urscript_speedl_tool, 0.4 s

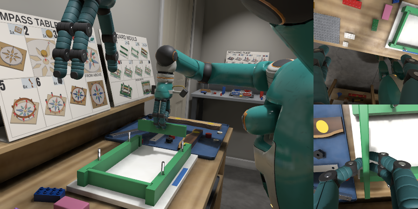R 31 235 862, -1 100 -3, -37 -3 -93, 5, tips 0 -12 144, 12 11 146, -12 11 146. L -94 20 392, 0 100 0, 20 0 98, 126, tips 0 75 145, 12 -74 147, -12 -74 147. Base. Camera 1218, 1 19 98, 100 -5 0

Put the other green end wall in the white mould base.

speedl(in_tool([0.001, 0.002, 0.041, 0.00, 0.00, 0.00]), a=5) # right
rq_move(255) # right
set_thumb([0.000, 0.000, 0.000]) # right
set_index([0.000, 0.000, 0.000]) # right
set_middle([0.000, 0.000, 0.000]) # right
speedl(in_tool([0.000, 0.000, 0.000, 0.00, 0.00, 0.00]), a=5) # left
rq_move(0) # left
set_thumb([0.000, 0.000, 0.000]) # left
set_index([0.000, 0.000, 0.000]) # left
set_middle([0.000, 0.000, 0.000]) # left
set_base([0.000, 0.000, 0.000])
